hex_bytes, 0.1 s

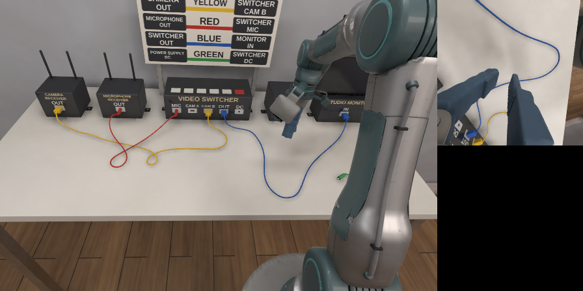R 252 534 648, -8 99 -13, -47 -16 -87, 23. Base. Camera 637, 4 68 73, 100 -5 0

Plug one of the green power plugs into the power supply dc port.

87580180D7ED81474DC04800800800
